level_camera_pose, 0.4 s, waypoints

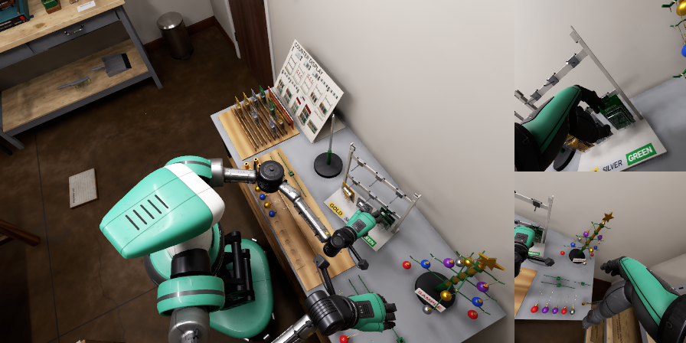R 141 868 101, 0 100 0, 99 0 12, 96, tips 15 -12 123, 21 106 124, 4 106 125, -13 107 122, -28 104 102. L 270 1149 417, 41 85 33, -66 53 -53, 31, tips 15 -25 125, 24 -70 126, 6 -70 126, -10 -40 66, -21 -39 59. Base. Camera 1301, -11 86 50, 99 13 0
R535717275500600500599500512096t500500500i500500500m500500500r500500500l500500500 L568787354541585533434553447031t500500500i500500500m500500500r500500500l500500500 B500500500

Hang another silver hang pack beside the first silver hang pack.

L555785367541585533434553447020t500493498i500505500m500505500r500500499l500500499
